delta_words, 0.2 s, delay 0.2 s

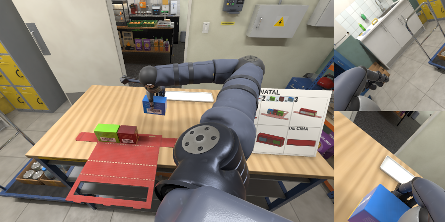R -65 413 545, 0 100 1, 9 -1 100, 44, tips 16 18 125, 21 77 125, 3 76 125, -13 76 122, -27 74 109. L -567 407 -178, -22 97 10, 88 24 -40, 96, tips 16 13 123, 21 -106 124, 4 -106 125, -13 -107 122, -28 -104 102. Base. Head -66 40. Camera 1475, 0 65 76, 100 0 0

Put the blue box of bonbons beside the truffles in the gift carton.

R left 22 down 28 near 100 tipnear 1 close 15t500541485i500475494m501486496r500495499l501498500 L right 0i500500500m500500500 B500500500
